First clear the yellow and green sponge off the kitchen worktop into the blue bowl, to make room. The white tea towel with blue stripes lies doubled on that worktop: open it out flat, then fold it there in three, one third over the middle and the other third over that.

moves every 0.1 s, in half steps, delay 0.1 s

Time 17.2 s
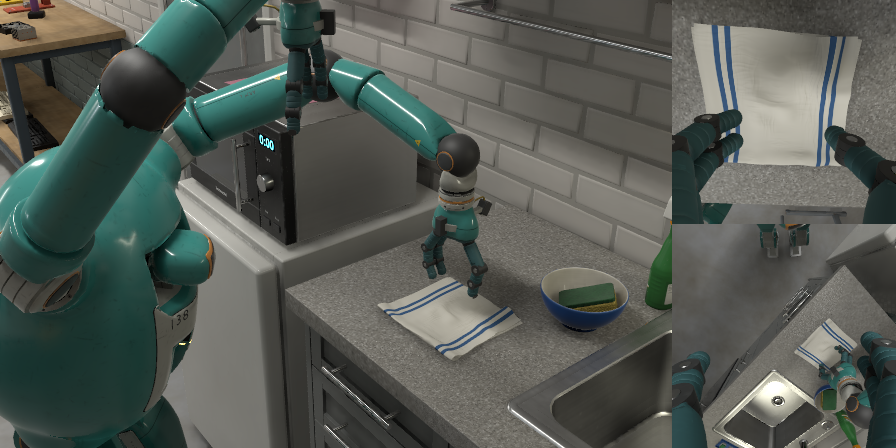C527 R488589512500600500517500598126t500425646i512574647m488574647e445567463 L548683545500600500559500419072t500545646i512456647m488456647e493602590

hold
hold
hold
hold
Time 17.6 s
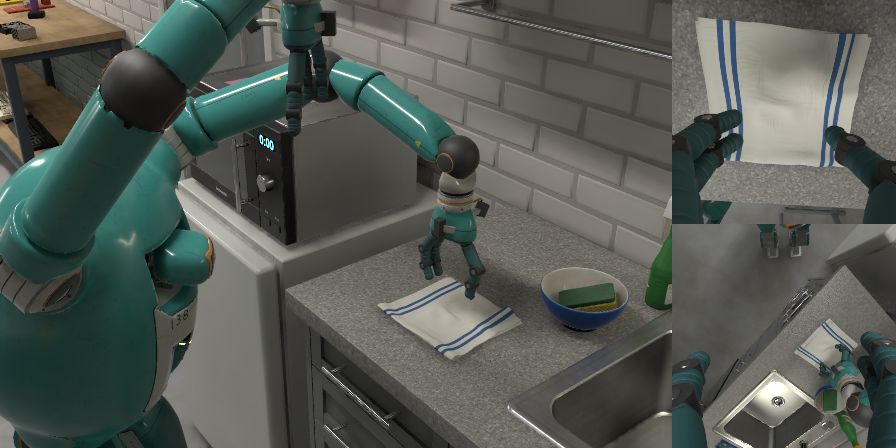C527 R488589512500600500517500598126t500425646i512574647m488574647e445567463 L548684545499600500560501420072t500545646i512456647m488456647e493602591

L500508498t500503500i500497500m500497500
L502516498t500512500i500489500m500489500
L500522500t500519500i500481500m500481500
L500522500
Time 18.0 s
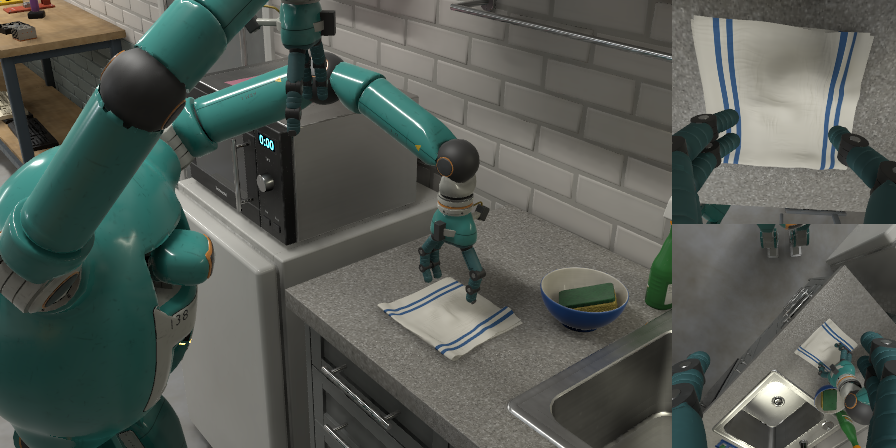C527 R488589512500600500517500598126t500425646i512574647m488574647e445567463 L548686545499600500560501420084t500551646i512450647m488450647e493603590

L500524500t500510499
L500526500
L498526500
L498524500
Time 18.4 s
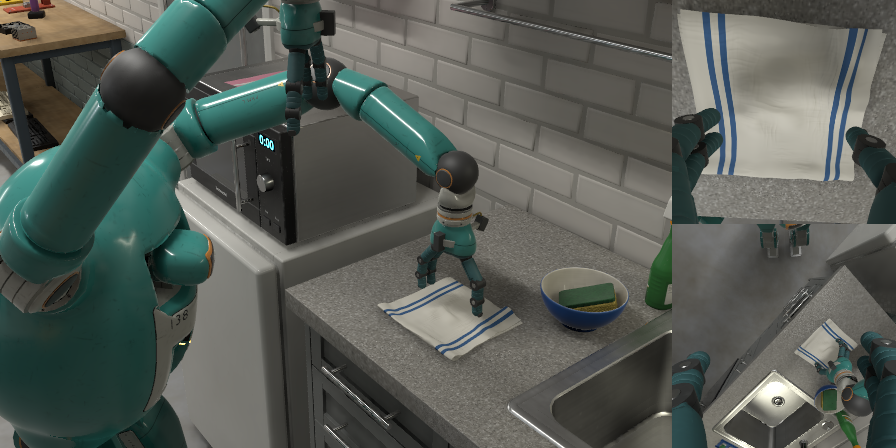C527 R488589512500600500517500598126t500425646i512574647m488574647e445567463 L548691545499600500560501420110t500564646i512437647m488437647e494605590

L500522498
L500522498
L500522500
L500520502
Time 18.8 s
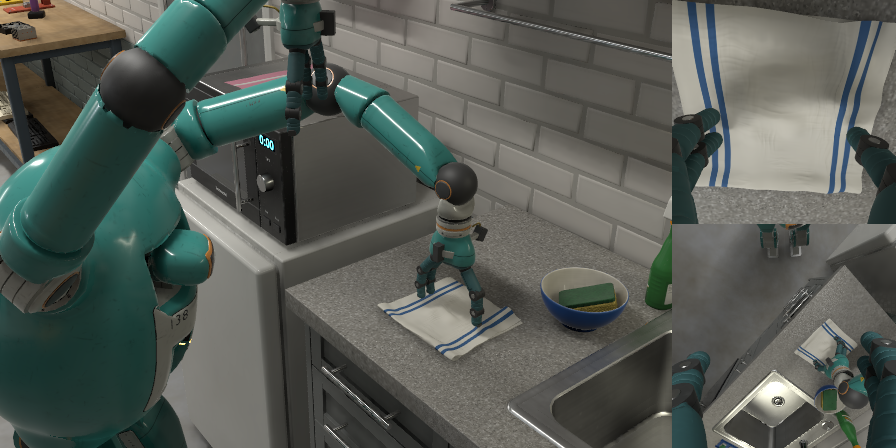C527 R488589512500600500517500598126t500425646i512574647m488574647e445567463 L547696544499600500560501420110t500564645i512437647m488437647e495608590

L500518500
L500518500
L502518500
L500514500
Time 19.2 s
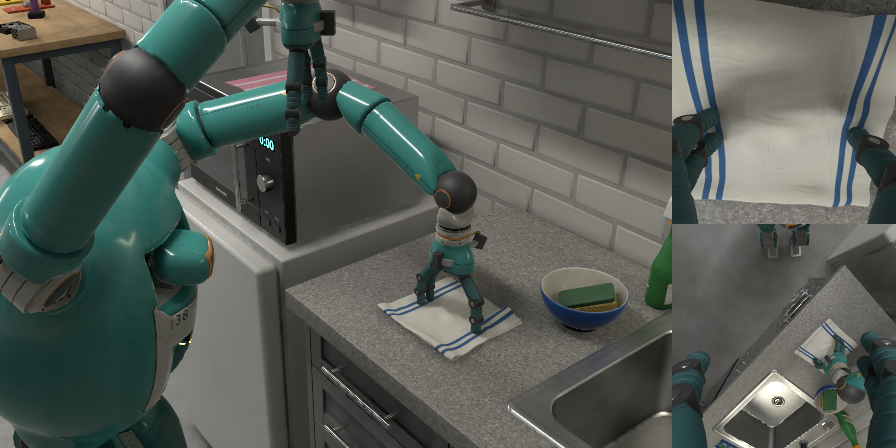C527 R488589512500600500517500598126t500425646i512574647m488574647e445567463 L547700544499600500560501420111t500564645i512437647m488437647e496610589

L500516502m500501500
Li500501500
hold
Lt500499500i500502500
R502500500t500504500i500496500m500496500 Lm500502501
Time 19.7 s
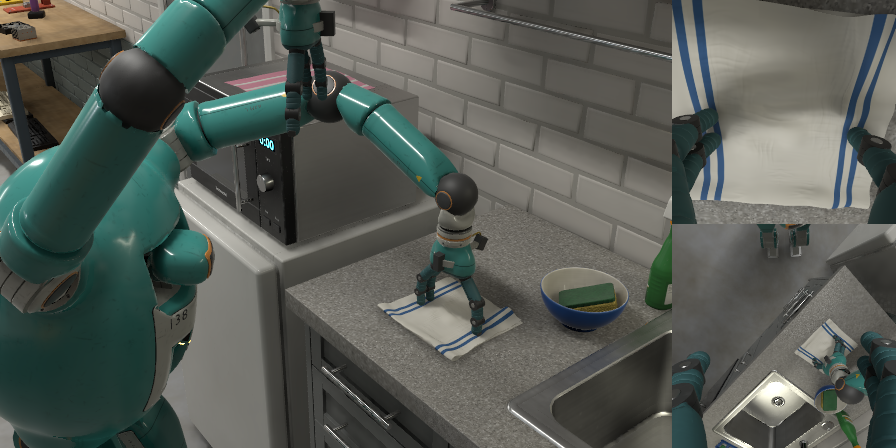C527 R487589512500600500517500598126t500425646i512574647m488574647e445567463 L548700544499600501560502420112t500565645i512436646m488436646e496611588

R505510497500496500500t500512500i500488500m500488500e497498495 L498510502498504498500t500499501i500502501
R507524493500492500500e492498486 L496508501498510498500m500503501
R510540490500488500500t500510499i500489499m500489499e500506476 L494506499498518500500t500498501
R515552486500484500500t500507499i500490499m500490499e506514467 L492504499498524500500i500502501
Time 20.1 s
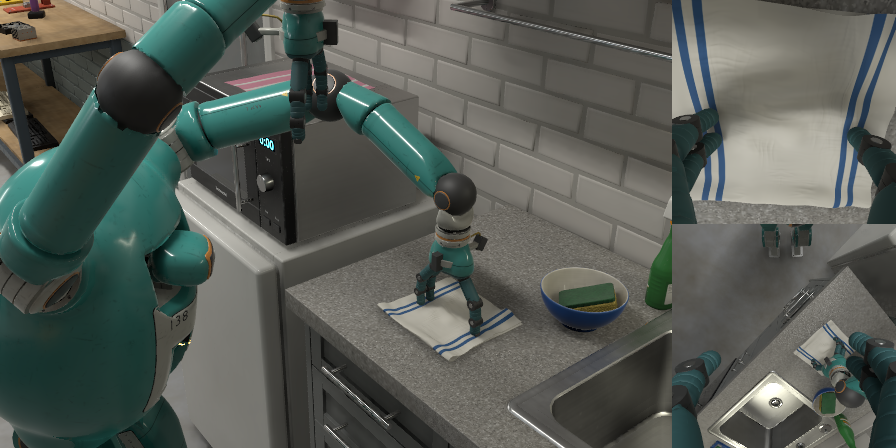C527 R489593511500600500513500599109t500436646i512562647m488562647e445567461 L547700544499600501556501417112t500565645i512436646m488437646e496611589

R517558485502480500500t500506500i500489500m500489500 L490504498500530498500m500502501
R517562485502480500500t500506500i500488500m500488500 L489506496500532498500i500502501
R515562482500480500500t500506500i500487497m500487497 L487506496498534500500
R517562483500482500500t500508500i500488494m500488494 L486506498500534500500i500502500
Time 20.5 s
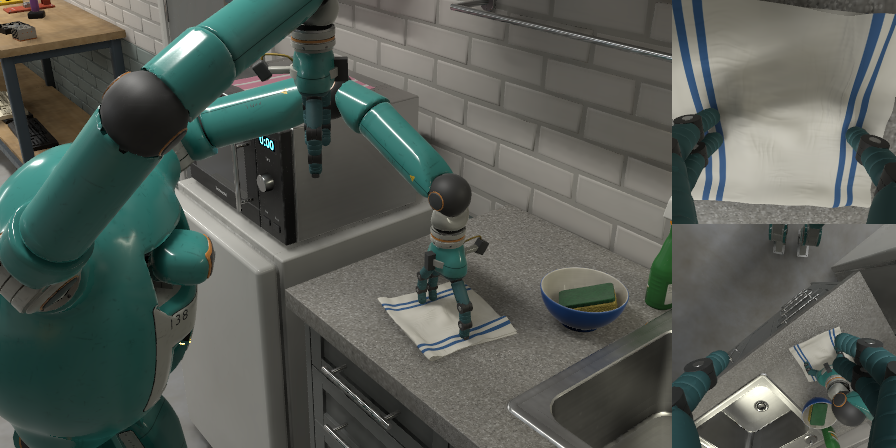C527 R492606508500600500499500600088t500444646i512549647m488549647e447571454 L545700543500600501537501407109t500564646i512437647m488437647e496610590

R517562485500482500500t500508500i500487487m500487487 L486506498500532500500
R517562485500480500500t500509500i500488487m500488487 L487506496500534500500
R517560485502480500500t500509496i500489490m500489490 L487506496500534500500
R517562485502480500500t500509491i500490495m500490495 L487506496500534502500e499496504
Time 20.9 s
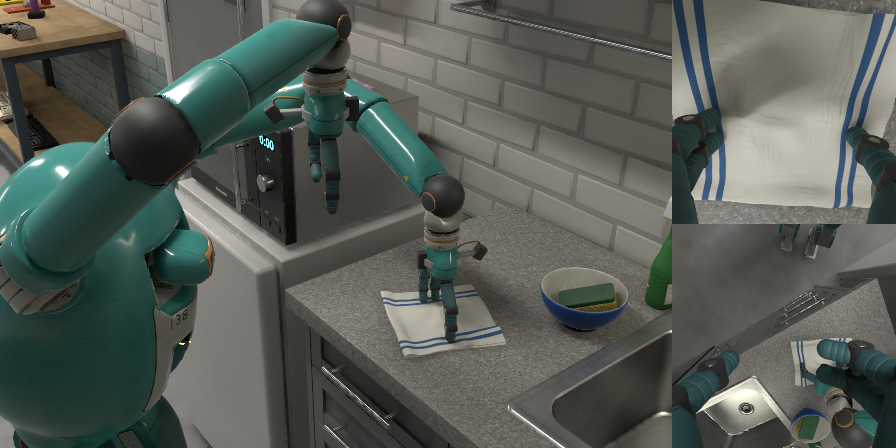C527 R495619504500600500485500599062t500453645i512532633m488532633e450576448 L542700542500600501514501401109t500564646i512438647m488437647e496609591

R517562483500480500500t500510488i500490498m500490498 L489506496500534502500i500499500
R517562483500480500500t500512488i500495500m500495500 L487506496500534500500
R517560485500482498500t500510492i500495500m500495500 L487506496500532500500
R517562485502482500500t500508495i500497500m500497500 L487506496500532500500m500501500
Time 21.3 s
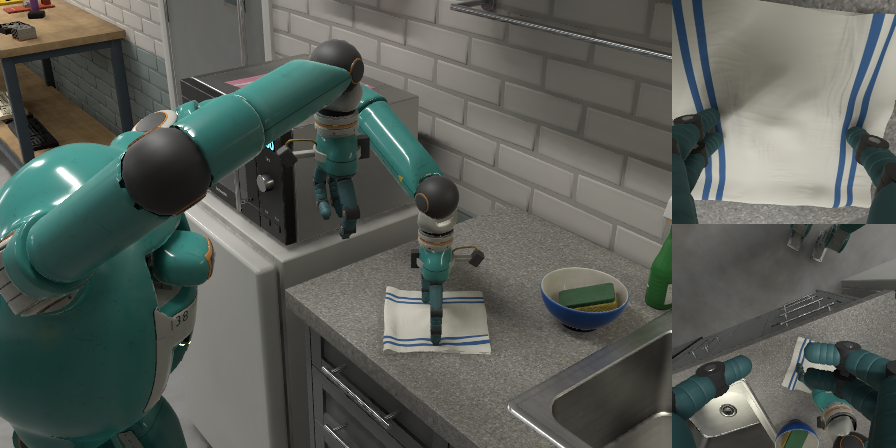C527 R499632501499600501470499595038t500467632i512523631m488523631e454583443 L540700541500600501490501400109t500564646i512437647m488437647e495609592

R515562482502480500500t500506498 L487506496500534500500
R517562483500480500500t500505500 L487506496500534500500
R517560485500482500500 L487506496502534500500
R517562485500482500500t500504499i500499499m500499499 L487506496502534500500t500500499
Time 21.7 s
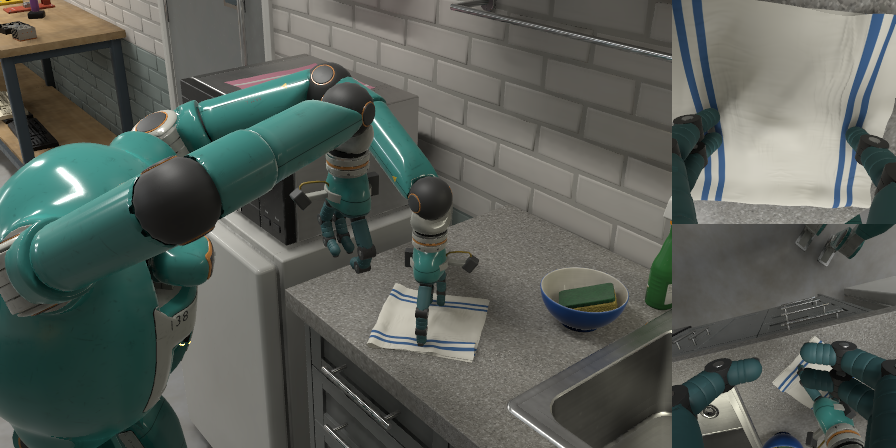C527 R503645497499600501457498590028t500475629i512520630m488520630e456590438 L537700540501600500467501405110t500564646i512437647m488437646e495609594

R515562484500480500500t500503500i500499500m500499500 L487508496502534500500
R515560484500480500500t500501500 L486506498502534500500
R512546488502486500500t500503499i500497499m500497499 L486506498502532500500
R510532492500490500500t500501500i500499500m500499500 L487506496502534500500t500499501
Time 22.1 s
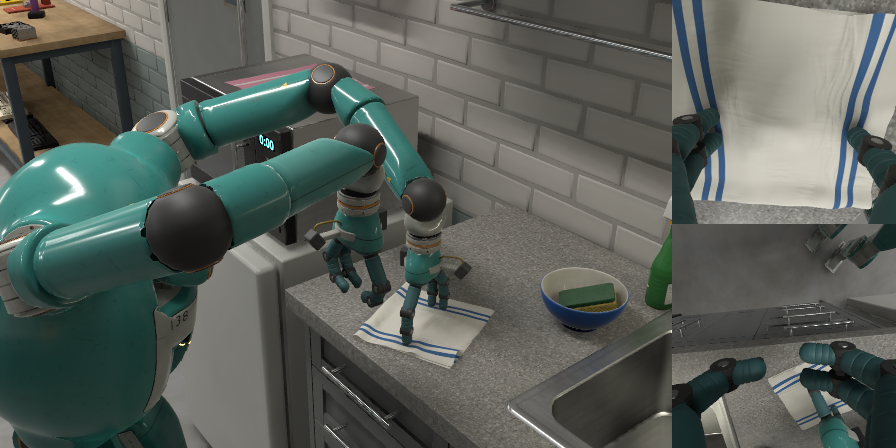C527 R506657495499600501446498584025t500478629i512520630m488520630e459597436 L535700539501600501448501415110t500564645i512437647m488437646e495609594

R505516495i500501500m500501500 L485506495502534500500m500502501
Ri500502501m500502501 L484506497502532500500e498498500
R500500500 L486508498502530500500t500499501e498498498
L489508496502530500500
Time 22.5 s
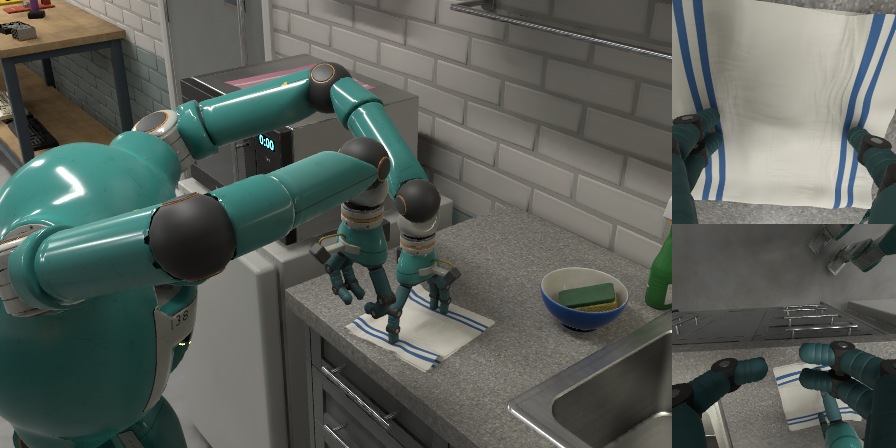C527 R507661493499600501442498582024t500479629i512520630m488520630e460599435 L532699538501600500428501431110t500565645i512437647m488437647e495609595

L490508498502522500500
L494508501502514500500m500501500
Lt500498501
hold
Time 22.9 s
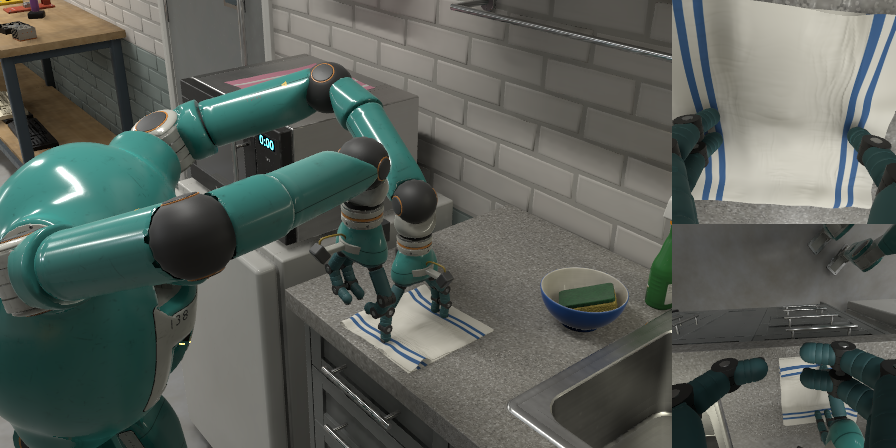C527 R507661493498600501442498582024t500479629i512520631m488520631e460599435 L531699537500600500420500441111t500565645i512437647m488437647e495609595

L498508500
hold
L498506502t500497501
L498496502
L498484502t500495500i500504500m500505500
L502472500500496498500t500489500i500512500m500512500
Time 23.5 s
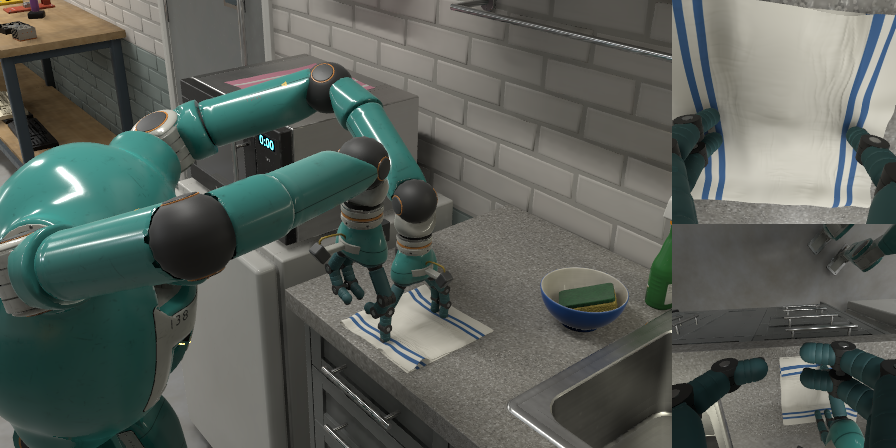C527 R507661493498600501442498582024t500479629i512520631m488520631e460599435 L530699537500600500419500441109t500564646i512437647m488437647e495609596

L506468499500490498500t500490499
L512478500500482500500t500492500i500512500m500512500
L518490501500474500500t500495500i500512498m500512497
L520498502500470500500t500496500i500512494m500512494
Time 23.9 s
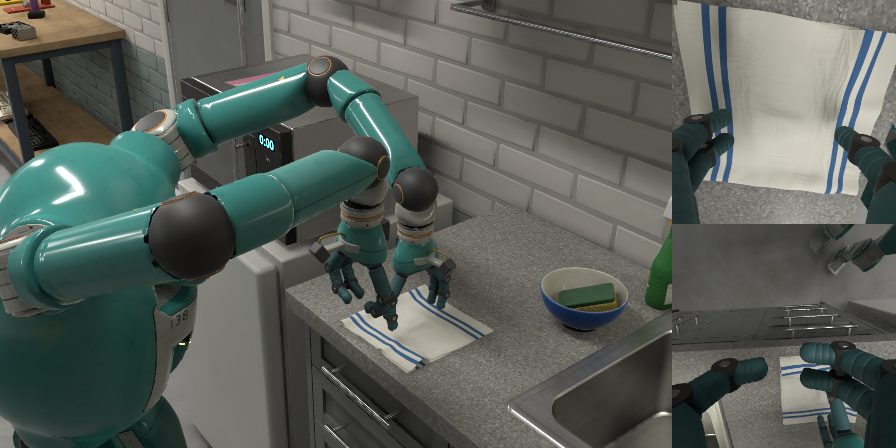C527 R507661493499600501442498582024t500479629i512520631m488520631e460599435 L532693537501600500423501436087t500553646i512449647m488449647e494606596

L520498502500470500500t500495500i500512489m500513488
L520496500500468500500t500493497i500512486m500512486
L520496500498468502500t500491494i500511490m500511490
L520496500498470502500t500491491i500511494m500510495
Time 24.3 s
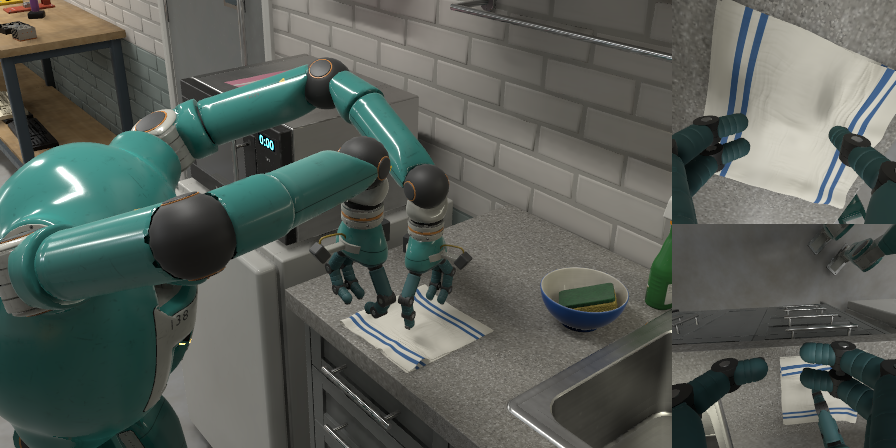C527 R507661493499600501442498582024t500479629i512520631m488520631e460599435 L536693538501600501440501420064t500547645i512465637m488466636e495607594

L522498502500470500500t500489488i500510498m500509499e501498486
L520498502500468500500t500489489i500506499m500506499
L520496500500468500500t500491493i500505500m500505500
L520494502500468500500t500493497i500503500
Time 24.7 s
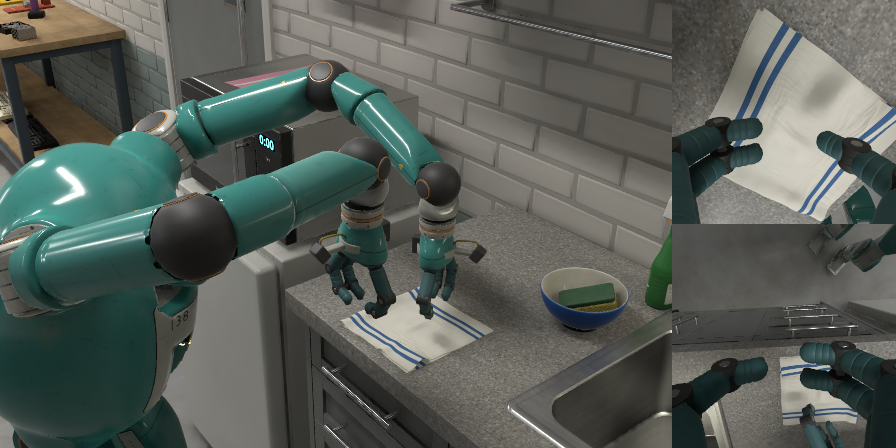C527 R507661493498600501442498582024t500479629i512520631m488520631e460599435 L540692538500600500460500408040t500533633i512477631m488477631e495607591

L520498502500470500500t500495499
L520498502500470500500t500495500
L520498502500468500500t500496499m500501499
L520496502500468500500t500495499i500502499m500503499
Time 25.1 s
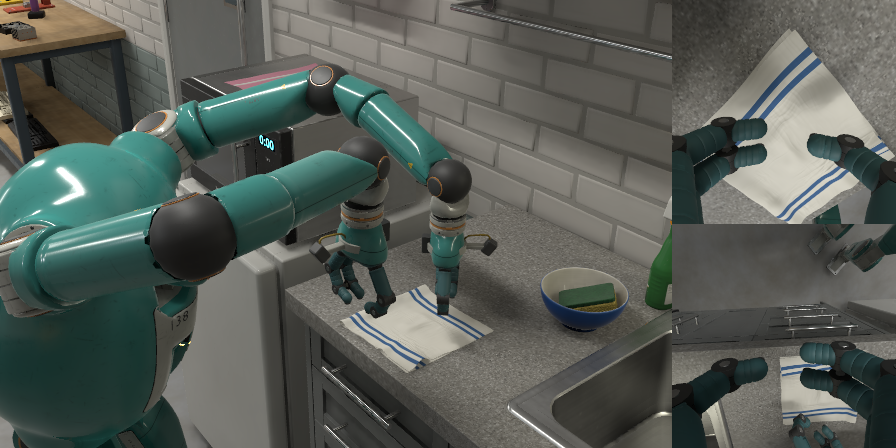C527 R507661493499600501442498582024t500479629i512520631m488520631e460599435 L545691538500600500483500402029t500526630i512479631m488479631e495608589

R502502502 L520496502498470500500t500499500i500501500m500501500
R507510507 L520496500498470500500t500498499i500503499m500503499
R516520515 L520498500500470500500t500499500i500499500m500499500
R530536526 L519500497500468500500i500499500
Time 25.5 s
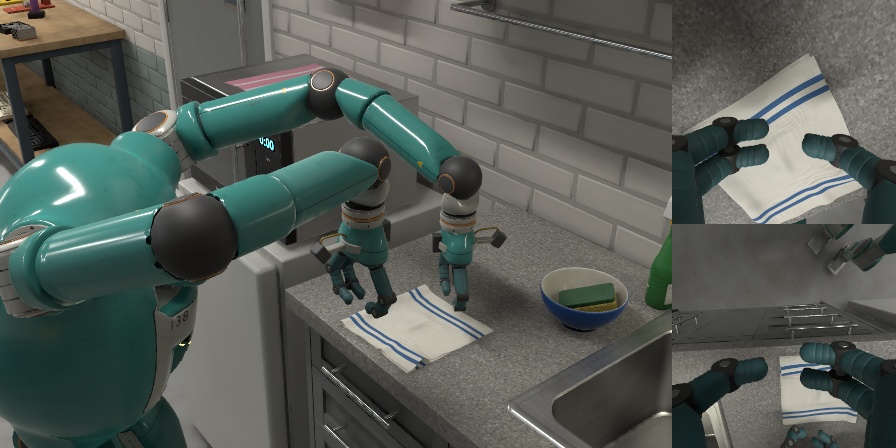C527 R507662494499600501442498582024t500479629i512520631m488520631e461600436 L549690539500600500506500400025t500523629i512481630m488481630e496610587

R541548534 L517500495500468500500t500499501
R545554541 L518502493500470500500
R545554543 L518502493502470500500
R544556540 L516502493502470500500
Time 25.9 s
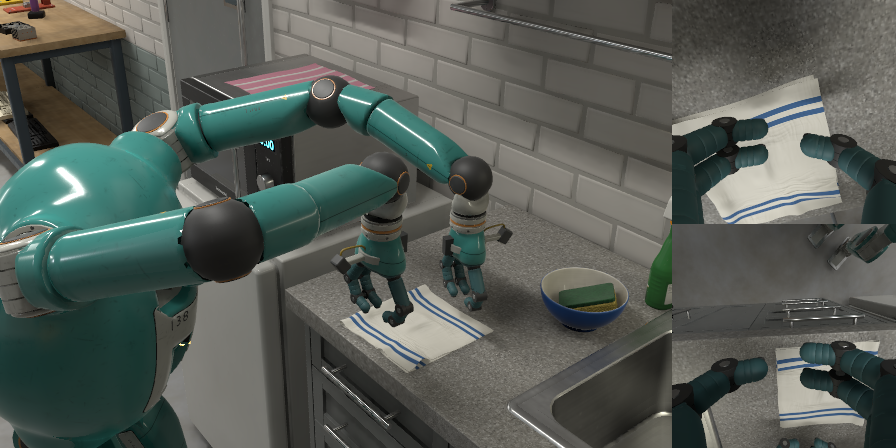C527 R515671501498600501442498582024t500479629i512520631m488520631e468605444 L553690538500600500529500404024t500521629i512480630m488480630e496612583

R540558536 L514502490500470500500
R531560530 L514502492500472500500
R524560525 L511502494502474500500
R516550515 L509502494502480500500
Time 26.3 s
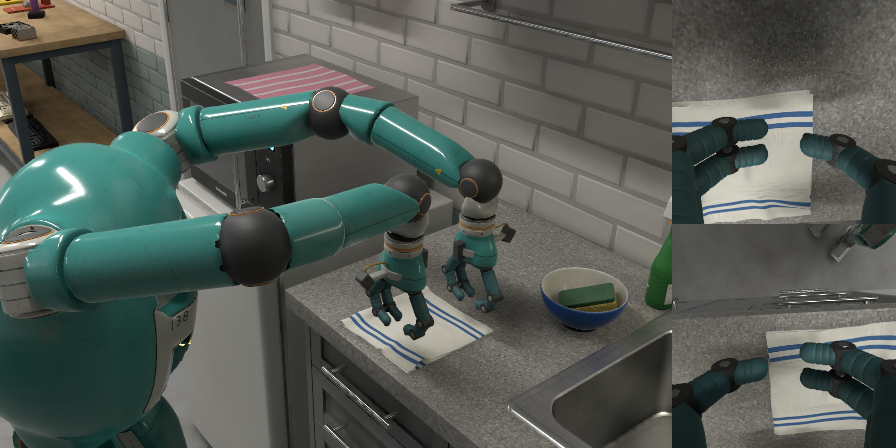C527 R523684509498600501442498582024t500479629i512520631m488520631e474614454 L556691536499600501549501413024t500521630i512480630m488480630e496616577

R508536510 L505500495500488500500
R503518505 L502500498
hold
hold
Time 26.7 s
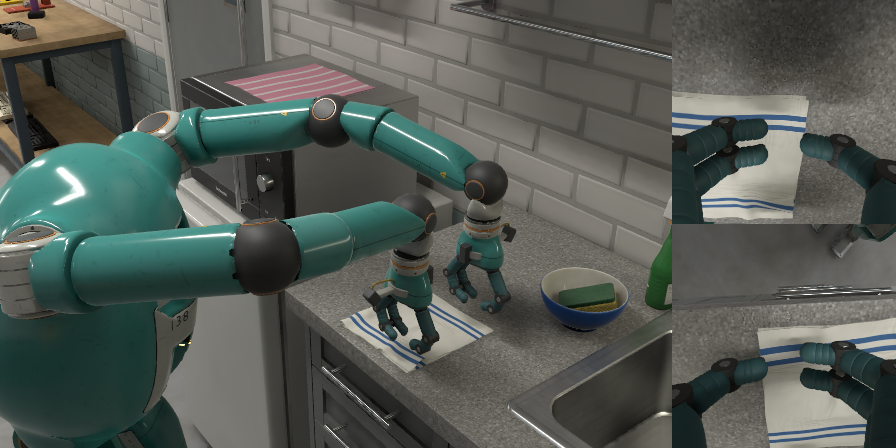C527 R526692511498600501442498582024t500479629i512520631m488520631e476619458 L557691535499600501558502419024t500521630i512480630m488480630e496618575

hold
R502508502 L500508502
R501516504 L500518502
R503524509 L497526504
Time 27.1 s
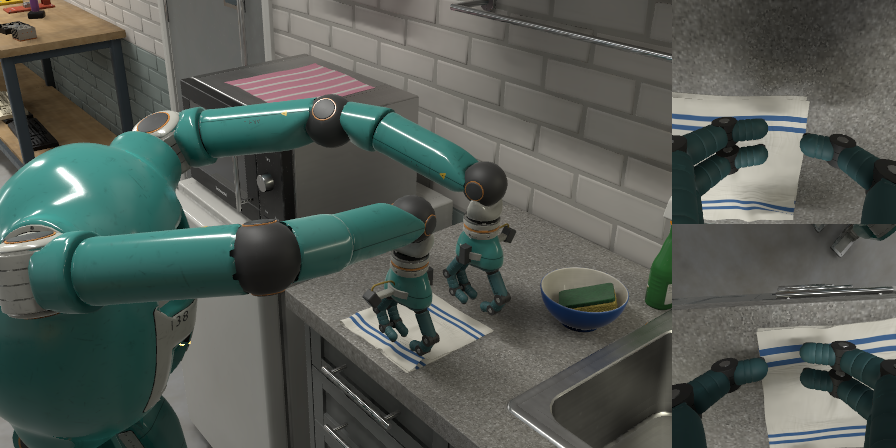C527 R526693512498600501442498582024t500479629i512520631m488520631e476619458 L557692535499600501558502419024t500521630i512480630m488480630e496618575

R503528509 L497528504
R503528509 L497528504
R501526506 L498528502
R501522504 L498524502
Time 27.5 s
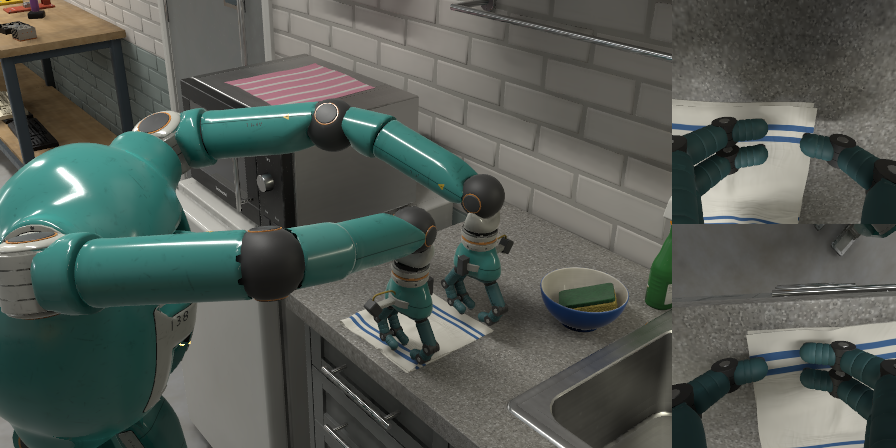C527 R526698513498600501442498582024t500479629i512520631m488520631e477622460 L557698536499600501558502418024t500521630i512480630m488480630e497620576

R502518502 L500520500
R500516500 L500518500
R500516500 L500518500
R498518500 L500516500e497506491
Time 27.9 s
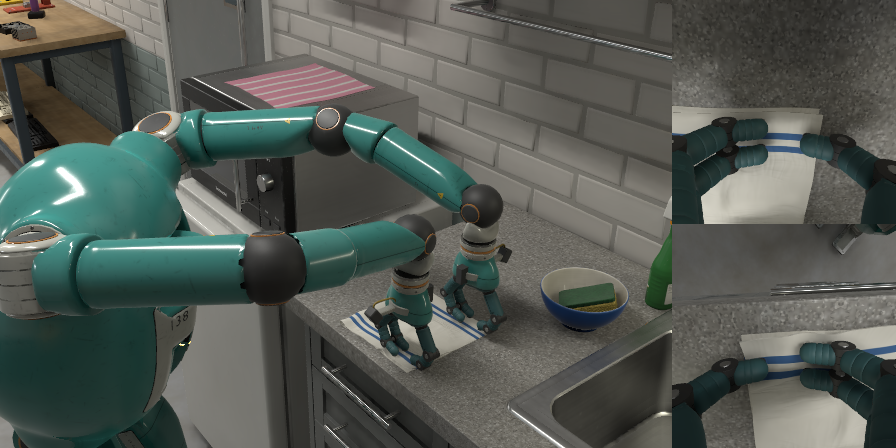C527 R526701514499600501442498582024t500479629i512520630m488520631e477624461 L556702536499600501558502418024t500521630i512480630m488480630e497622576

R498520500 L502514500e497504491
R498520500t500499502 Le500502498
Rt500499503
Ri500501502
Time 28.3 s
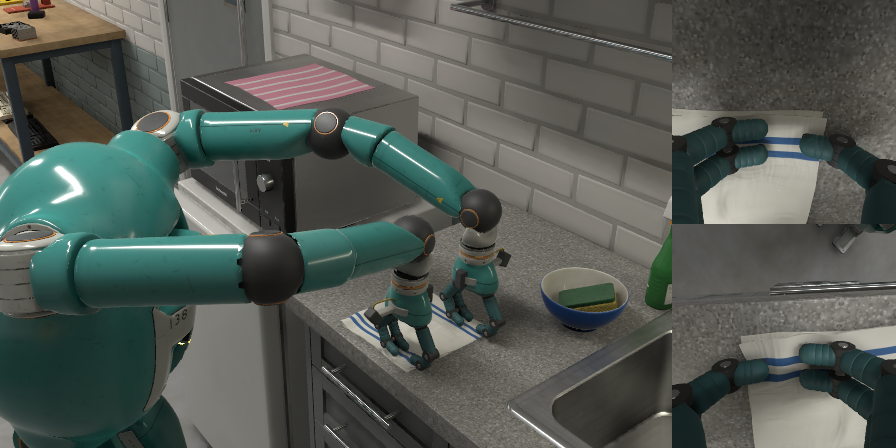C527 R526702514499600501442499582022t500480627i512519629m488519629e477625461 L556704536499600501558502418023t500521629i512480630m488480630e497623575

Ri500502503m500501502 Li500500501m500500501
Rt500498504
R498512500m500502502 Lt500501501
R498508500t500502503i500498502m500497501 L502504500t500497501i500503501m500504501
R498508500t500503502i500496501m500496501 Lt500496501i500504501
R498508500t500504501m500495500 Li500504500m500505500
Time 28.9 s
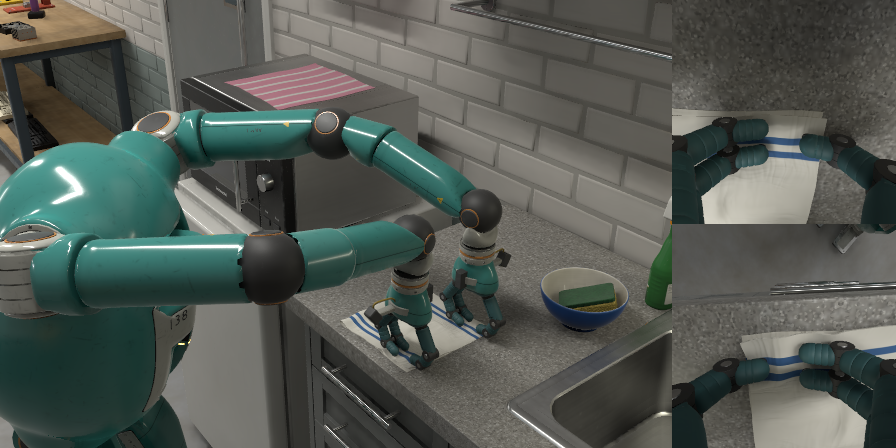C527 R526702514499600501442499582022t500480628i512519630m488520630e477625461 L556704536499600501558502419023t500521629i512480630m488481630e497623575

Rt500503501i500495500m500495500 Lt500497500i500505500m500505500
Rt500502501i500496500m500495500 Lt500497500i500504500m500505500
Rt500502501i500496500m500495500 Li500504501m500505501
Rt500502501i500496501m500496500 Lt500497501i500504501m500504501
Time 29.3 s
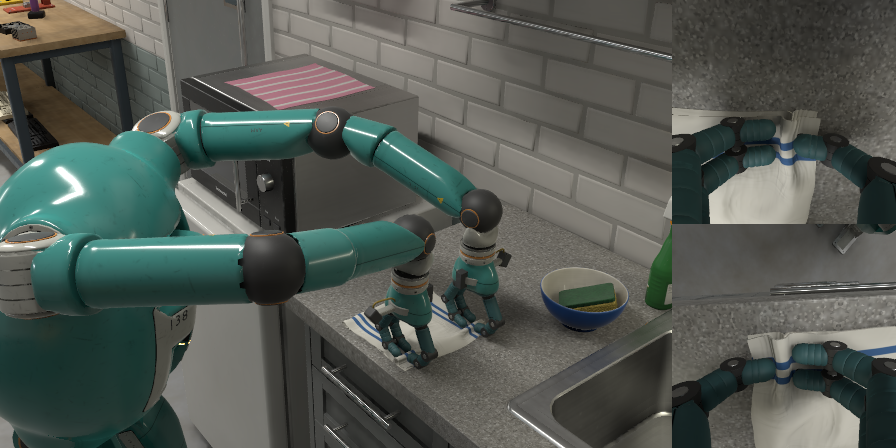C527 R526702514499600501442499582011t500485628i512513630m488513630e477625461 L556704536499600501558502419012t500516629i512486630m488487630e497623575

Rt500502501i500496501m500496500 Lt500497501i500504501m500505501
Rt500503501i500496501m500496501 Lt500497500i500504500m500505500
Rt500503501i500496501m500496501 Lt500496500i500505500m500505500
Rt500503501i500496500m500495500 Lt500496500i500505500m500505500
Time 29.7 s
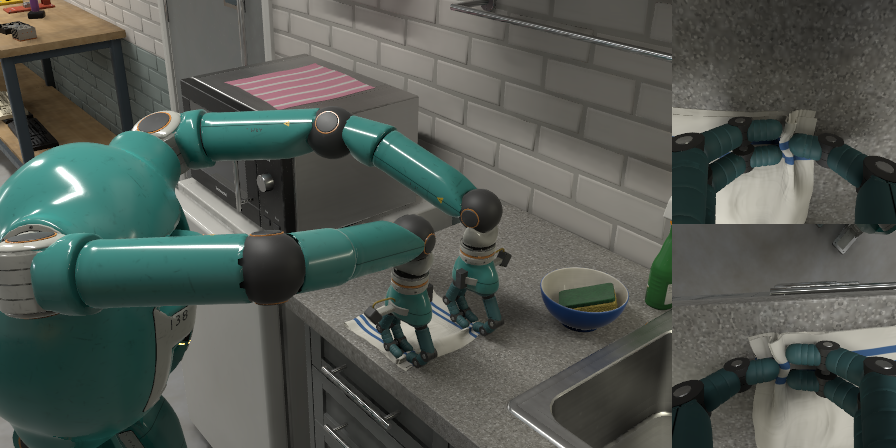C527 R526702514499600501442499582004t500488628i512509630m488509630e477624461 L556704536499600501558502419004t500512629i512491630m488492631e497623575

Rt500498501i500498500m500495500 Lt500496500m500505500
Ri500500499m500495500 Lt500501500i500505500m500505500
Rm500494500 Li500505500m500505499
Rt500502500i500499500m500499499 Li500505500m500501499
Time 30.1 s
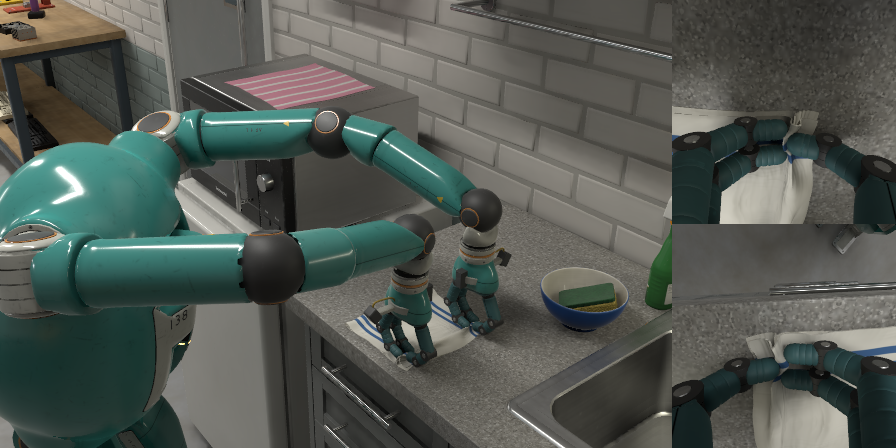C527 R526701514499600501442498582002t500487629i512508630m488504631e477624461 L556704536499600501558502419000t500512630i512495631m488496631e497623575

Rt500504499i500497499m500498498 Lt500497499i500501499m500502499
Rt500507497i500495498m500497497 Lt500494497i500502498m500503497
Lt500492496i500503497m500506497
Lt500492496i500504497
Ri500495498 Lm500506497
Lm500505497
R500504498t500502499i500497499m500500499 L500502502t500495497i500501499m500501498
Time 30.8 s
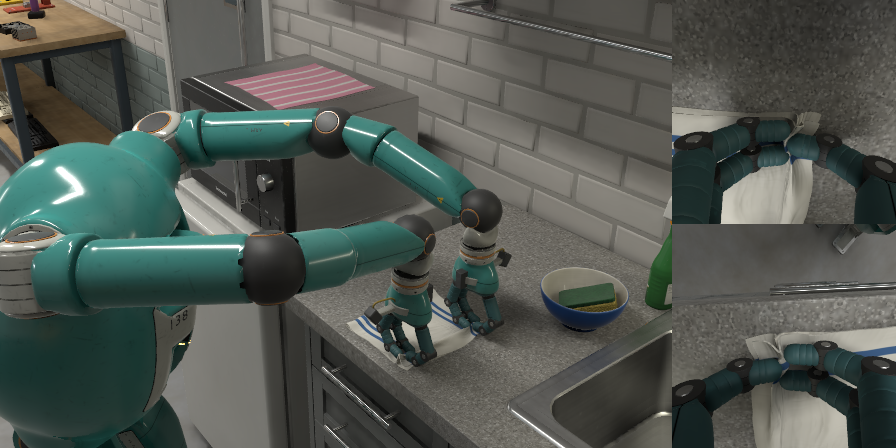C527 R526702514499600501442498582000t500490628i512508630m488503630e477625461 L556704536499600501558501418000t500511629i512496629m488497631e497623575

R500502498t500498501i500502500m500506500 L500500502t500500499i500495500m500495499
Rt500496502i500505501m500509501 Lt500503500i500491501m500490500
R498502500t500496502i500505501m500510501 L500498500t500504501i500491502m500490501
R498498500t500496502i500505501m500506501 L500496500t500504501i500493502m500492501
R498494500i500504501 L500492500m500497500
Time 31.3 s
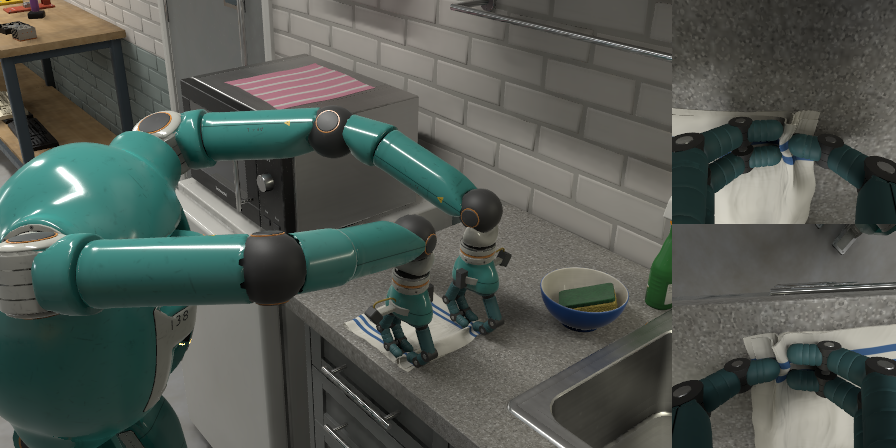C527 R526701514499600501442498582006t500487628i512511630m488511630e477624461 L556704536499600501558502418006t500513629i512489630m488489630e497623575

R500490500t500497501 L500492500t500501500i500499500
R500490500t500499500i500501500 L500492500
Rt500501500i500499500 Lt500499500
R500500500 L500500500
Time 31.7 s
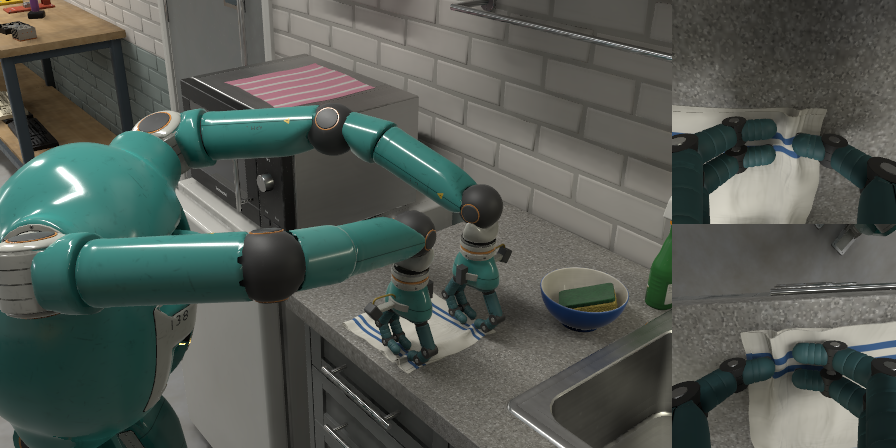C527 R526700514499600501442498582013t500484630i512515631m488513631e477623461 L556702536499600501558502418012t500515630i512486631m488486630e497622575

Rt500505500i500496500m500496500 Lt500495500i500504500m500504500
Rt500505500i500495500m500495500 Lt500495500i500505500m500505500
Rt500505500i500495500m500495500 Li500505500
Rt500504500i500495500m500495500 Lt500496500i500505500m500505500
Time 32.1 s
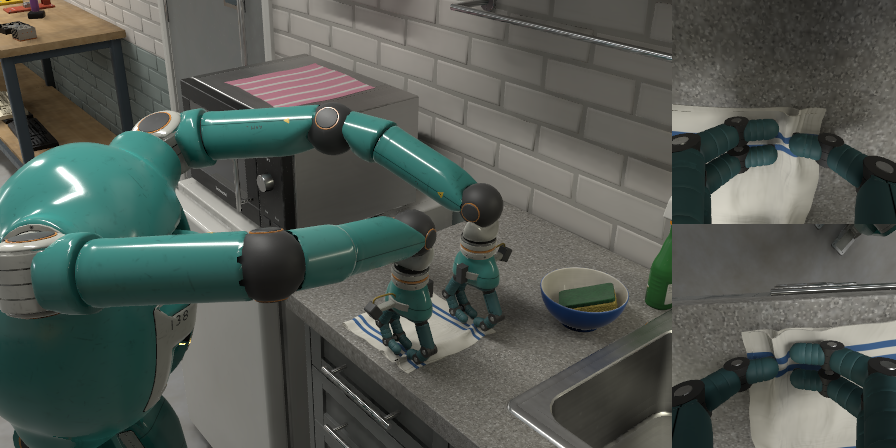C527 R526699514499600501442498582006t500488630i512512631m488511631e477623461 L556701536499600501558502418006t500512630i512489631m488489631e497622575

Rt500504500i500495500m500495500 Lt500496500i500505500m500505500
Rt500504500i500495500m500495500 Lt500496500m500505500
Rt500504500i500494500m500495500 Lt500500499i500501499m500501499
Rt500504500i500494500m500495500 Lt500498498i500503498m500502498
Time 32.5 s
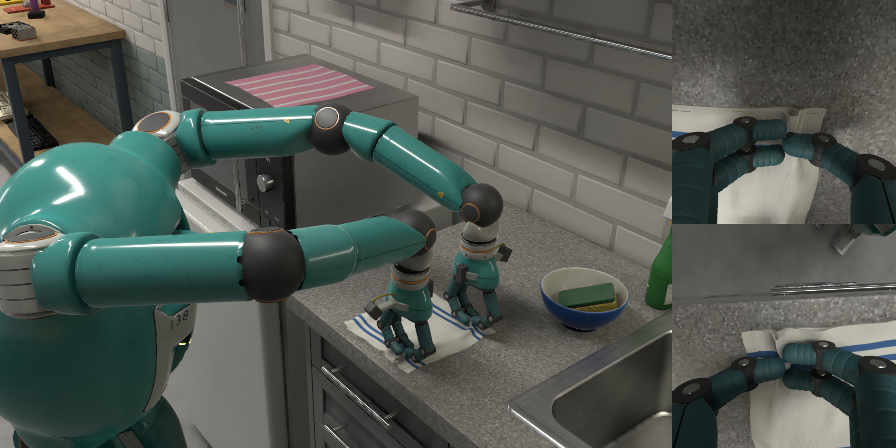C527 R526699514499600501442498582000t500493630i512506631m488505631e477623461 L556701536499600501558502418000t500507630i512494631m488494631e497622575

Rt500505499 Lt500496497i500505498m500504498
Rt500502498i500497498m500498499 Lt500494497i500505498m500505498
Rt500505496i500495496m500496497 Li500504498
Rt500506495i500494496m500494496 Lt500499500i500501500m500501500
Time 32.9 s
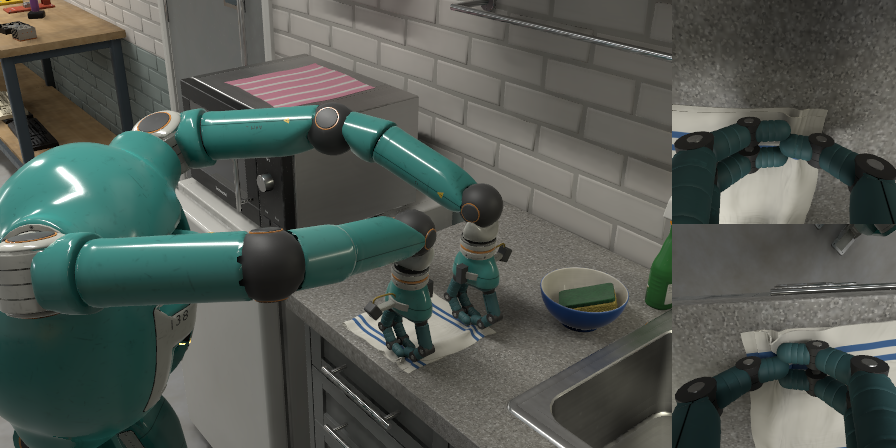C527 R526699514499600501442498582000t500495631i512503632m488503632e477623461 L556702536499600501558502418000t500506628i512497630m488496629e497622575

Rt500507495 Lm500500501
R500500500t500506496
Rm500494497 Lt500499500i500501500
hold
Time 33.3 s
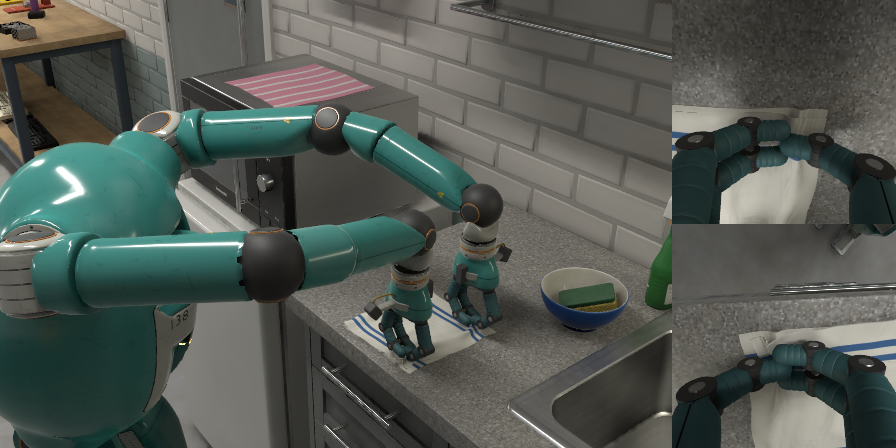C527 R526699514498600501442498582000t500497628i512500630m488501630e477623461 L556702536499600501558502418000t500506629i512496631m488496630e497622575

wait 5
Lm500501499
R500500500 L500500500t500497498i500503498m500503498
R500492502 L498492500t500494496i500505497m500505497
R499484504 L496484501
R499480506 L495480503
R497482504 L495482505
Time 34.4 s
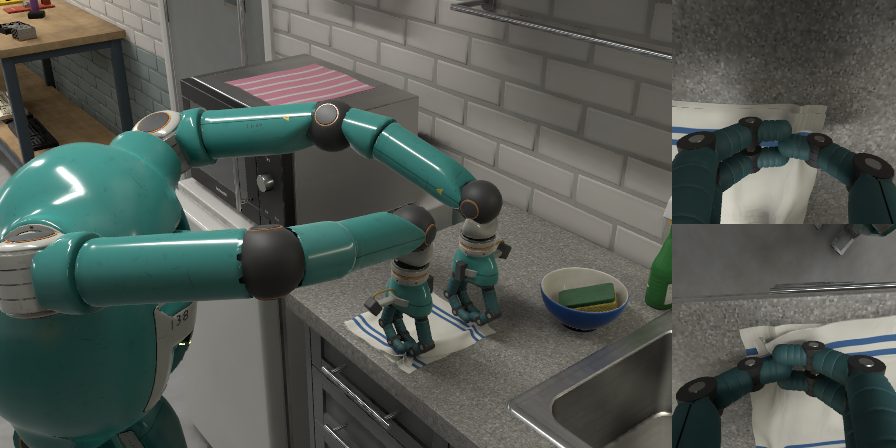C527 R526697514499600501442498582000t500497628i512500630m488501630e477622461 L556699536499600501558502418000t500504628i512497630m488497630e497620576

R500490502 L498488502t500499499i500501499m500501499
Lt500500501i500499500m500500501
hold
Li500501500
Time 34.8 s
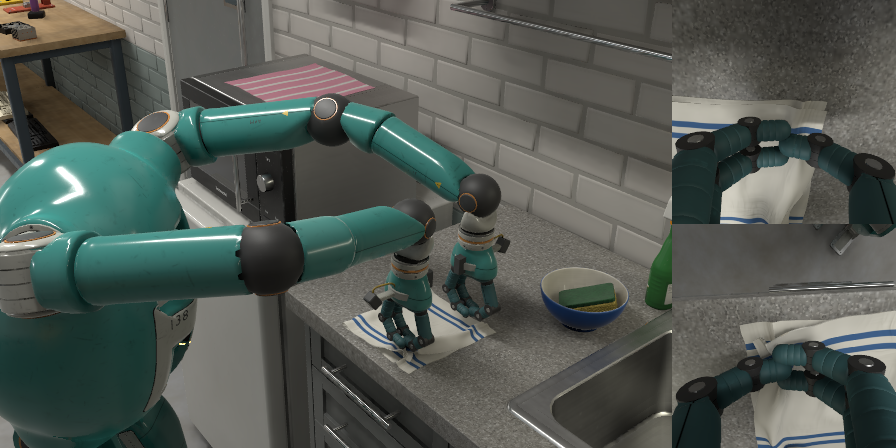C527 R526695515499600501442498582000t500497628i512500630m488501630e477621461 L556697537499600501558502418000t500505629i512497630m488497630e497618577

Lm500501499
Li500501499
Li500501499
R500500500
Lt500499499
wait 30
Lt500500499i500500499m500500499
L500502500t500505500i500494500m500494500
Lt500512502i500489500m500489500
L500504498t500515501i500489500m500489500
L502504498i500488500m500488500
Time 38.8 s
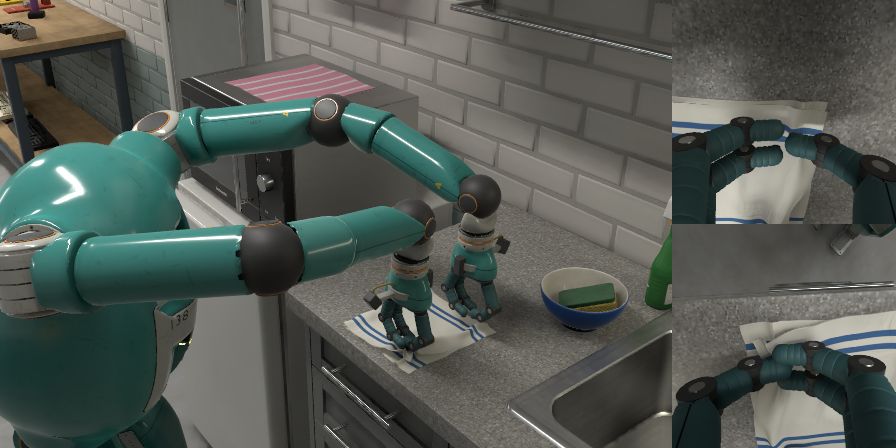C527 R526695515498600501442498582000t500497628i512500630m488501630e477621461 L555698537499600501558502418000t500510629i512492630m488492630e497618577

L502506498
L502504498m500495501
L500504498
L500504498
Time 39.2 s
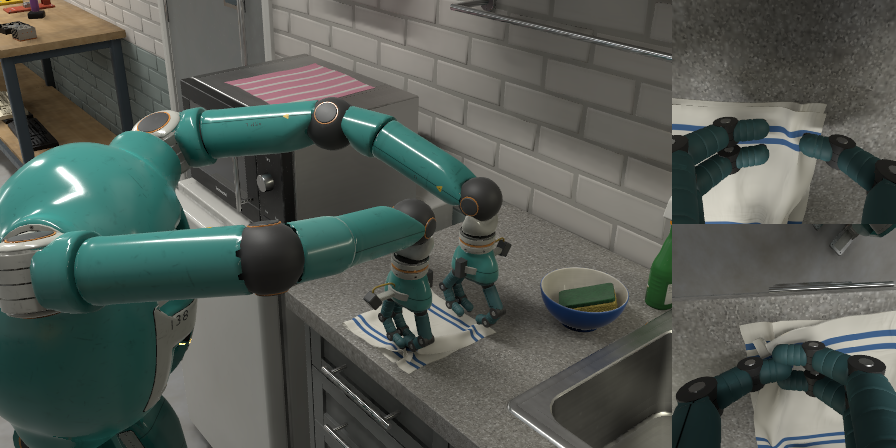C527 R526695515498600501442498582000t500497628i512500630m488501630e477621461 L556699536499600501558502418023t500521630i512481630m488481630e497619576

L500506498
L502506498
L502506498
L502506498
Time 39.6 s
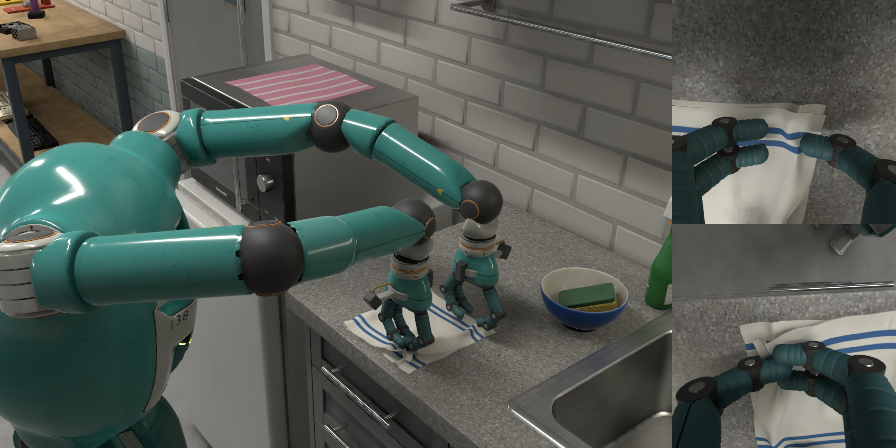C527 R526695515498600501442498582000t500497628i512500630m488501630e477621461 L556700536499600501558502418024t500521630i512480630m488481631e497620576

L500510498
L500514498
L500518500
L500516500
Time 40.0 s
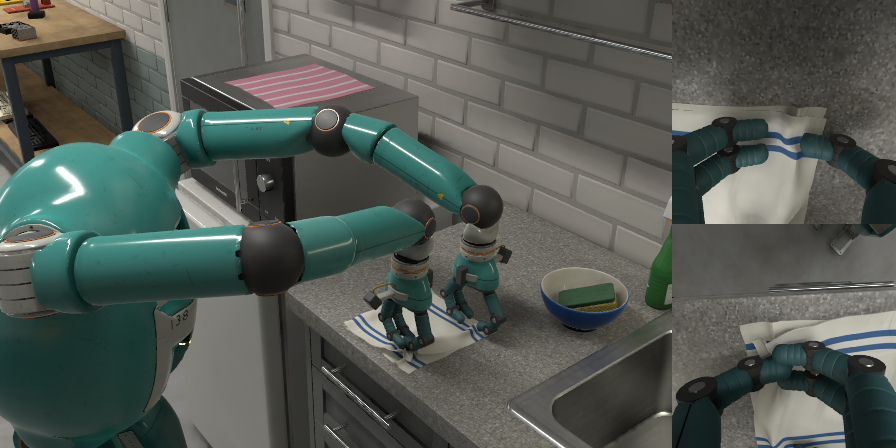C527 R526695515498600501442498582000t500497628i512500630m488501630e477621461 L556702536499600501558502418024t500521630i512480630m488481631e497622575

L500512500
hold
L500506500m500499500
Lt500495500i500504501m500504500
R500500500 Lm500505500
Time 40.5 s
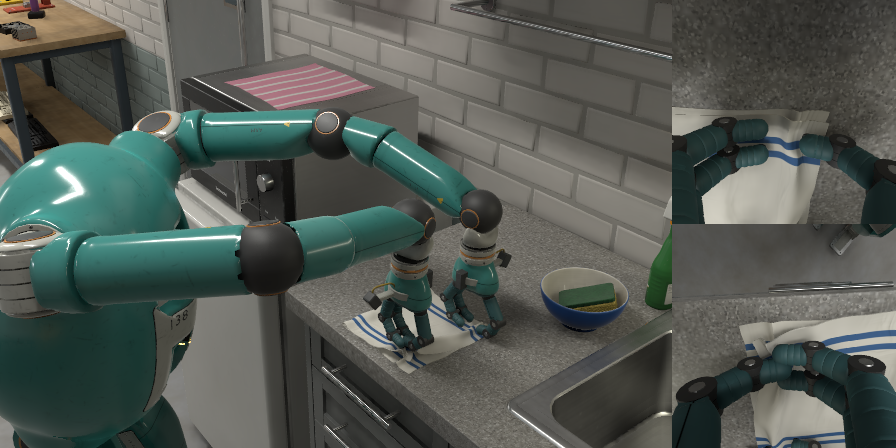C527 R526695515498600501442498582000t500497628i512500630m488501630e477621461 L556704536499600501558502418023t500521629i512480630m488480630e497624575

Li500504500
Lt500497500i500505500m500505500
Lt500498501m500505501
Lt500498501i500504501
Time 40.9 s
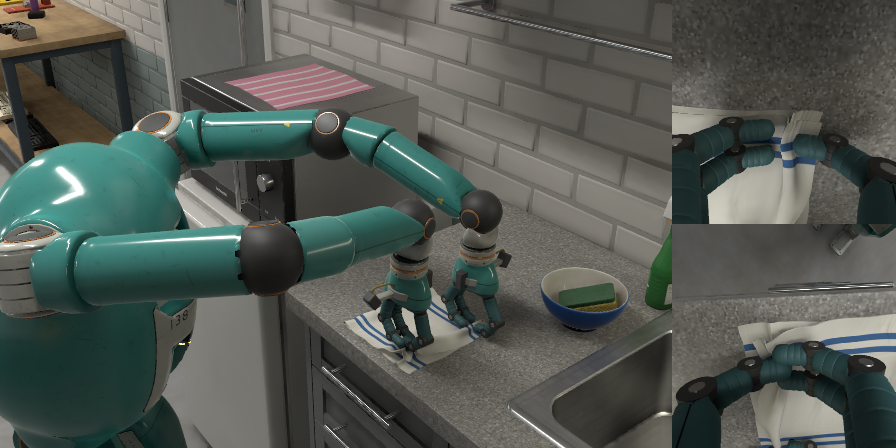C527 R526695515498600501442498582000t500497628i512500630m488501630e477621461 L556704536499600501558502418012t500515629i512486630m488486630e497624575

Lt500498501i500504501m500504501
Lt500497500i500504500m500505500
Lt500496500i500505500m500505500
Lt500496500i500505500m500505500
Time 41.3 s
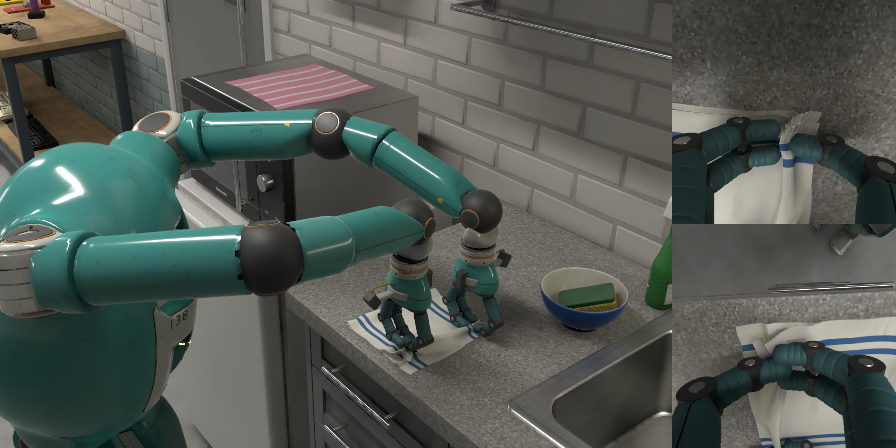C527 R526695515498600501442498582000t500497628i512500630m488501630e477621461 L556704536499600501558502418005t500513629i512490630m488491631e497624575

Lm500505500
Lt500501500i500505500m500505500
Li500505500m500505500
Li500505500m500505500
